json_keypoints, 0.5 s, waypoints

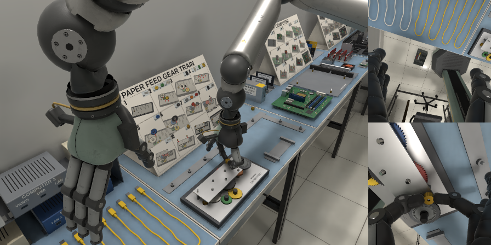R 452 -69 855, 0 0 -100, 79 -61 0, 11, tips 0 -17 129, 23 87 140, 0 12 130, -23 90 140. L 474 341 1120, 0 0 -100, 0 -100 0, 126, tips 0 76 145, 23 -74 147, 0 -74 147, -23 -74 147. Base. Camera 233 533 1426, 44 -71 -55, -87 -49 -5
{"right": {"points": [452.1, -69.4, 974.7, 439.9, -59.7, 854.7, 464.5, -78.7, 854.6], "thumb": [0.0, -16.5, 129.1], "index": [23.0, 86.7, 140.3], "middle": [0.0, 12.3, 130.4], "ring": [-23.0, 89.6, 139.6]}, "left": {"points": [474.4, 341.7, 1240.0, 474.2, 268.4, 1120.1, 474.2, 414.5, 1119.9], "thumb": [0.0, 75.7, 144.9], "index": [23.0, -74.1, 146.5], "middle": [0.0, -74.1, 146.5], "ring": [-23.0, -74.1, 146.5]}, "base": [0.0, 0.0, 0.000]}

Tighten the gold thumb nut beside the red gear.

{"right": {"points": [451.0, -69.8, 973.8, 451.1, -59.8, 853.8, 450.6, -79.8, 853.8], "thumb": [0.0, -13.9, 127.9], "index": [23.0, 87.2, 140.1], "middle": [0.0, 8.8, 128.9], "ring": [-23.0, 94.3, 135.8]}, "left": {"points": [474.4, 341.2, 1239.7, 474.1, 268.1, 1119.8, 474.1, 414.2, 1119.7]}}
